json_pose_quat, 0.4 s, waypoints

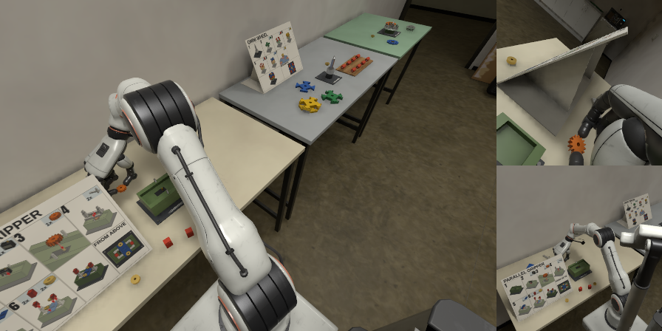R 653 30 88, 1 6 -100, -12 99 5, 14, tips 24 41 155, 25 88 157, 9 63 89, -15 60 80, -31 59 72. Base. Camera -5 97 756, 45 -50 -74, -74 -67 0
{"arm": {"position": [0.653, 0.030, 0.088], "rotation": [0.008, -0.059, 0.998, 0.027], "gripper": 0.014, "thumb": [0.024, 0.041, 0.155], "index": [0.025, 0.088, 0.157], "middle": [0.009, 0.063, 0.089], "ring": [-0.015, 0.060, 0.080], "little": [-0.031, 0.059, 0.072]}, "base": [0.000, 0.000, 0.000]}

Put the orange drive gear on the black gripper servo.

{"arm": {"position": [0.586, -0.054, 0.086], "rotation": [0.002, -0.009, 1.000, 0.025], "gripper": 0.000, "thumb": [0.025, 0.045, 0.153], "index": [0.026, 0.084, 0.155], "middle": [0.009, 0.064, 0.089], "ring": [-0.015, 0.060, 0.081], "little": [-0.031, 0.060, 0.072]}}
